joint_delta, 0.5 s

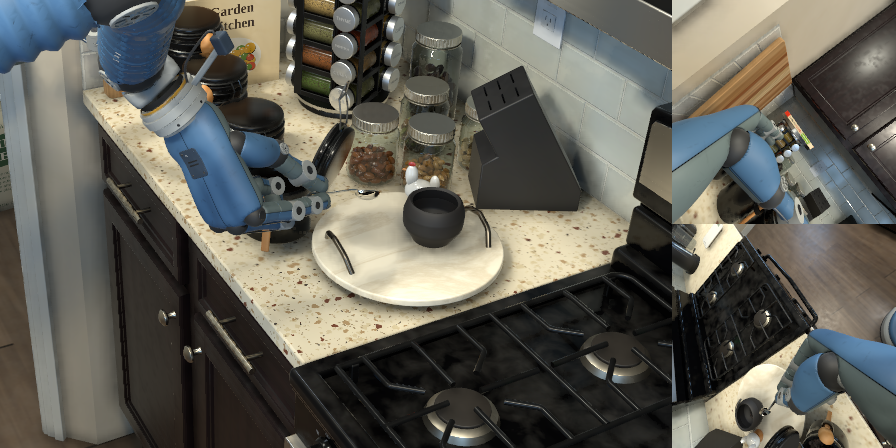R joints 115 14 47 103 68 69 66, 785 -150 1081, 91 7 -42, -28 -63 -73, 0, tips 27 63 198, 30 85 200, 11 72 101, -19 69 90. L joints 118 46 14 126 -37 82 52, 702 307 1175, 73 -68 -1, -68 -73 -9, 154, tips 26 17 196, 37 -167 199, 7 -168 200, -22 -169 194. Torso joints 380. Camera 128 -1282 1891, 44 71 -55, 87 -50 5

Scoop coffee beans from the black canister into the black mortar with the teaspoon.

R446483533656334582857501t504519494i503482492m500500500r500500500 L499499501499501500500500
